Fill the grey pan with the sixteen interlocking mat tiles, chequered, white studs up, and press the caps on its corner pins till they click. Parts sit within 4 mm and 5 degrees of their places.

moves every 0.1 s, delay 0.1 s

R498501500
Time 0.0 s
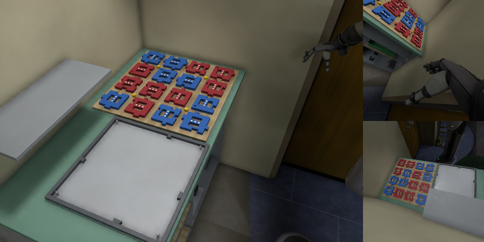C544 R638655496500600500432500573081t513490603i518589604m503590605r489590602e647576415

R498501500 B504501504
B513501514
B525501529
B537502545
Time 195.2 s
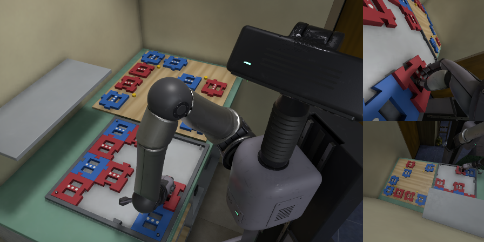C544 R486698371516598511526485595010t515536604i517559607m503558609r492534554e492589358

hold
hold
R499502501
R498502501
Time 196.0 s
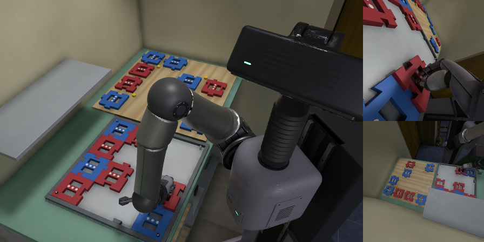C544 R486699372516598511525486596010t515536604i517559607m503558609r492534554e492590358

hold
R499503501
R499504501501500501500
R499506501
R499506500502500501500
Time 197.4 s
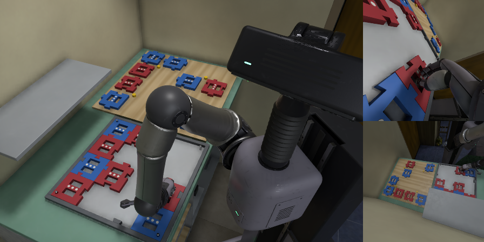C544 R486702372514598513526484595010t515536604i517559607m503558609r492534554e491592355

Rt497480503i501505499m502506499
R499503500t497480502i500502499m500503498
Rt498481502i500498500m499498498
Rt499484502m499496498
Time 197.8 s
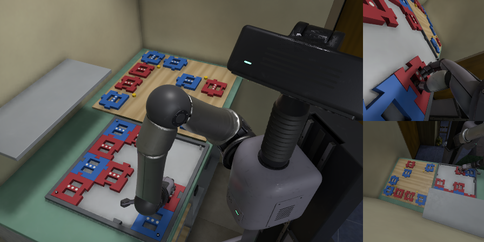C544 R486701373514598513526484595023t514528605i518564605m504564607r492534554e491592355

Rt500489502
Rt501493502
Rt502497501
Rt503499500
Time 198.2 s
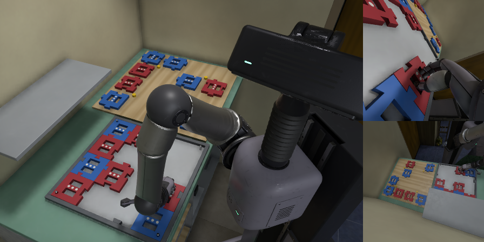C544 R486701372514598513526484595019t514529605i518562606m503560605r492534554e491592355

Rt503500499
hold
Rt504501499
hold
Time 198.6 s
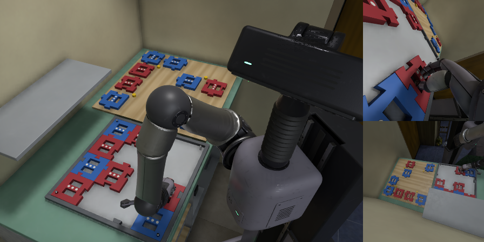C544 R486702372514598512525484595017t515531604i518562606m503560605r492534554e491592355

Rt505502500
R498500501t505502500
R498497501t505501501
R499494502t502499501
R500491502t496498501
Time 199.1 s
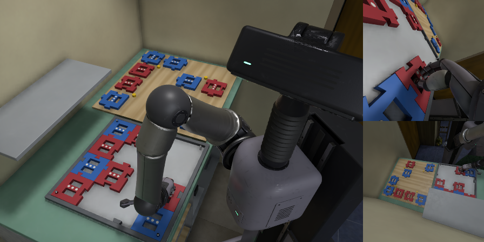C544 R486701372514598512526484595016t520532605i518562606m503560605r492534554e492591355

R499489501t494499500
R497489504500499500500t495500500e507488513
R492491509500497500500e506489513
R487492518500494500500e505490514
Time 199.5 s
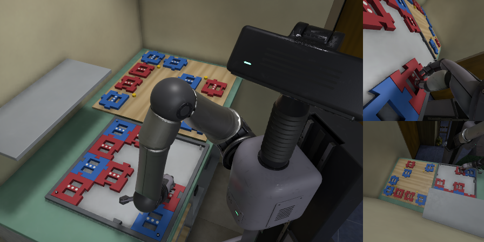C544 R485697373514598513524484596017t514531605i518562606m503560605r492534554e494588358

R480492526500491500500e506490514
R474493534500488500500e506490515
R470494540500486500500e504492515
R467495544500484500500e503493515
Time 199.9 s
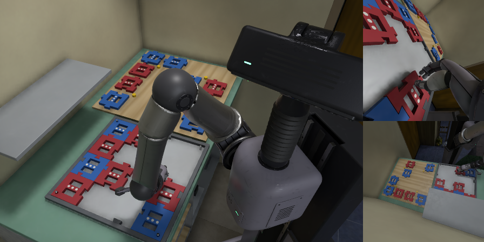C544 R478694383512598514513485598017t514532605i518562606m503560605r492534554e495586362

R466496547501483500500e501495515
R465498548501483500500
R465501549501483500500
R465502549500482500500
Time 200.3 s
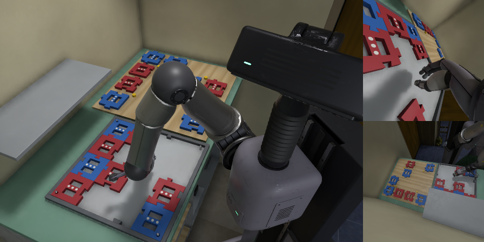C544 R467693398510598516495485599017t514532605i518562606m503560605r492534554e493585367

R465503550500482500500e491503512
R465502550500482500500e490503514
R465501552501482501500e489504515
R466500553501482501500
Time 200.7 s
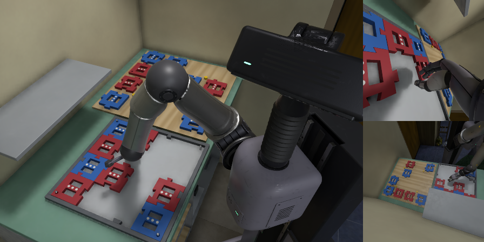C544 R456693414507598517476485596017t514532605i518562606m503560605r492534554e489587371

R467501553501482501500
R468501554500482500500e487508523
R468500554500481500500e490506534
R469499555500481500500e496502549
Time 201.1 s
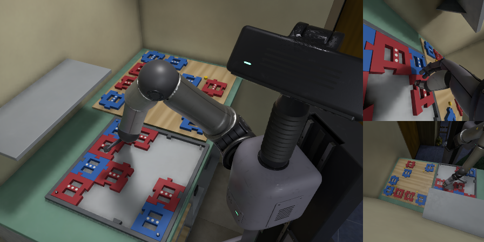C544 R446692432503598518457485589017t514532605i518562606m503560605r492534554e485590378

R471500556500480500500e502501560
R473501556500480501500
R474503557501480501500e516506578
R475504556501480501500
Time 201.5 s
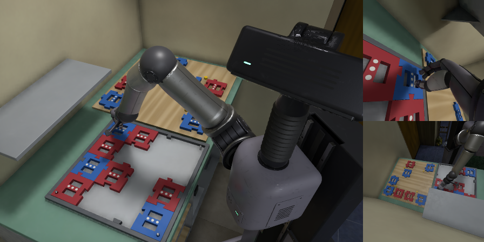C544 R437692450499598518438485577017t514532605i518562606m503560605r492534554e486592399

R476504555501479501500
R477502555500478501500
R479500556500478500500
R482501557500478500500
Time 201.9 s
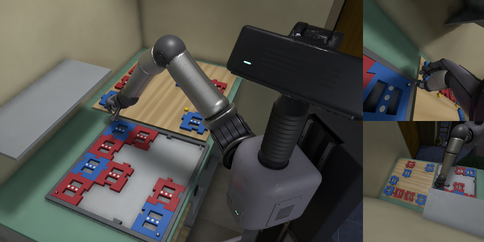C544 R429692468494598517422485561017t514532605i518562606m503560605r492534554e492598421

R486503557500477500500
R490505555500478501500
R494506551500479501500e516538536
R497507544501482501500e506535523
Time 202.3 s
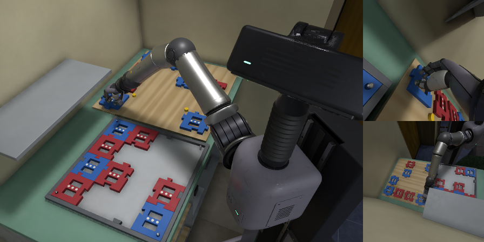C544 R426693486491598515409485540017t514532605i518562606m503560605r492534554e500610437

R498506536501485501500e499530513
R498506525501489501500e497523508
R499505515e497514504
R500505507e497506501
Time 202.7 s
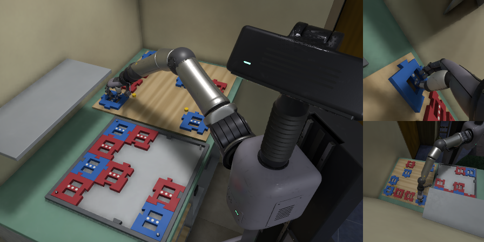C544 R425695495488598514405485527017t514532605i518562606m503560605r492534554e499618440

R499505502e497501499
Re498499498
hold
R499502499
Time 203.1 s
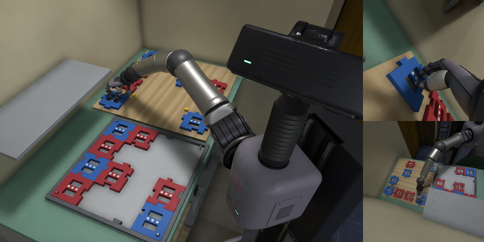C544 R425696496488598514405484526017t514532605i518562606m503560605r492534554e498620440

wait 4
R499501498
hold
hold
hold
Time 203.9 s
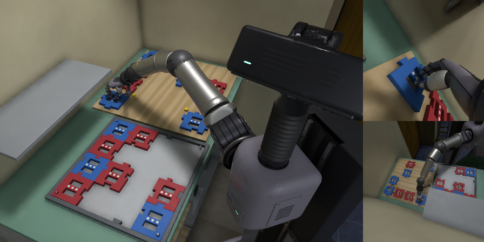C544 R425696496488598514405484526017t514532605i518562606m503560605r492534554e498620440

hold
R498503499500499500500
R498506499
R498508499e496502498
R498509500
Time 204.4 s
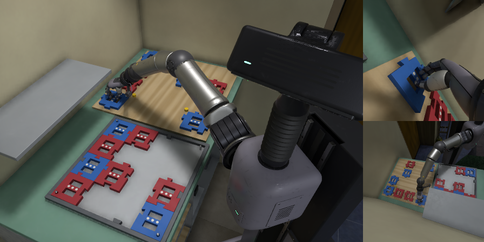C544 R425697496487598514404484525017t514532605i518562606m503560605r492534554e498621441

R498508500
R499508499
Rt499500500
Rt499501499
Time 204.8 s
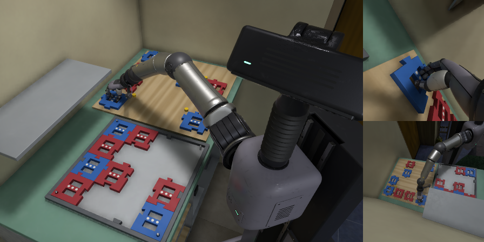C544 R425699496487598514404484525017t514532605i518562606m503560605r492534554e497623441

Rt499500500
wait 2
R499502500
hold
R499503500t500500499
Rt499501499
Rt499501498
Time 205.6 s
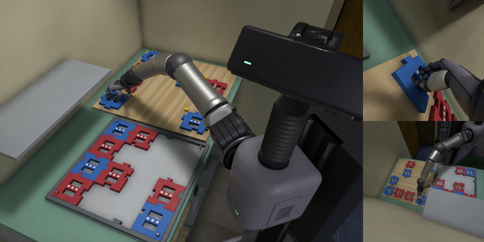C544 R425700496487598514404484525016t513532604i518562606m503560605r492534554e497623441

Rt499503498
Rt499504498
Rt500505499
Rt500499501i500493500m500493500
Rt502509498
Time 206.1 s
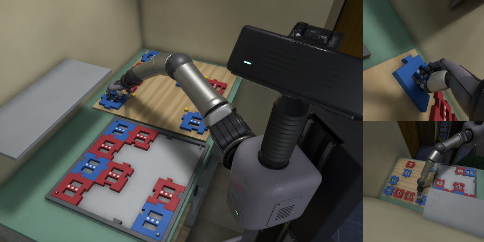C544 R425700496487598514404484525014t512534603i518561606m503559605r492534554e497623441

Rt503514497i499493500m500494501
Ri499492499m500493500
Ri499491499m500492499
hold
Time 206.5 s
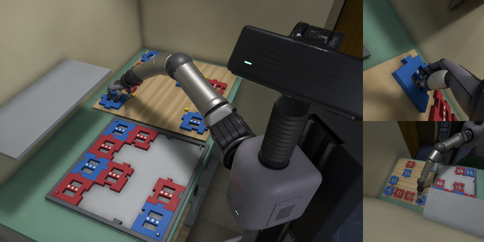C544 R425700496487598514404484525011t513535605i518559607m503557608r492534554e497623441

Rt502513495
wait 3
R499498499
R498493499
R498487499
R498481498
R497482492501503500500
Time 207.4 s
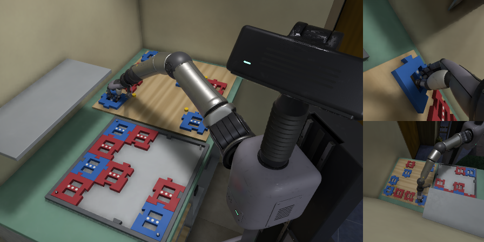C544 R425697496487598514404484525011t514534605i517559607m503557608r492534554e497620439

R497485484501507500500
R495488473500512500500
R495489464500516499500
R494491455500519499500
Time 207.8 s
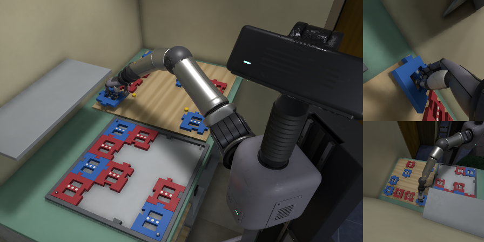C544 R424692491488598515407484533011t514534605i517559607m503556608r492534554e496612435

R494493449500521499500
R496495445500522499500e490467466
R499498443499523499500e486471461
R500500443499523499500e483475457
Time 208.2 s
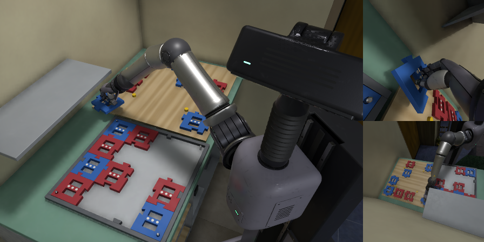C544 R422689475493598517417485554011t514534605i517559607m503556608r492534554e493601425

R501502443500523499500e480479453
R501502443500523499500e481483453
R503502441500522499500
R504503440499522500500
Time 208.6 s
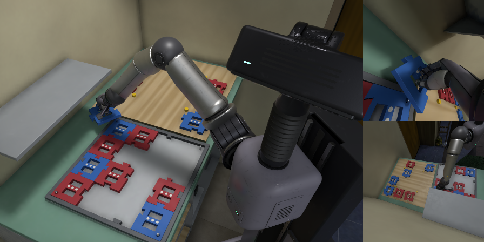C544 R423689459497598518431485571011t514534605i517559607m503556608r492534554e488597415

R505503439499522500500
R505503439499522500500
R505503439500522499500e492496469
R505502439500521499500e493499472
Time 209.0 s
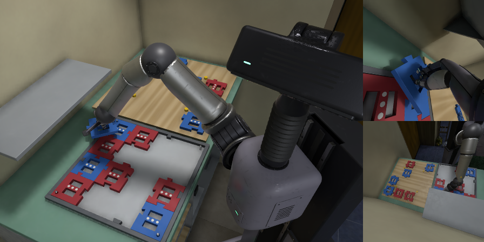C544 R424690437502598517454485588011t514534605i517559607m503556608r492534554e483594399

R504500440499520499500
R503500440499520499500
R503500440499520500500
R503501439499519500500e492506472
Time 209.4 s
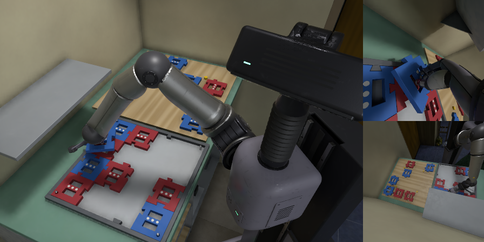C544 R426689418506599516475486596011t514534605i517559607m503556608r492534554e480595389

R503502439499519500500e492508473
R503503440499518499500e492510474
R503505441499518499500e491513472
R504510441499518500500e490517471
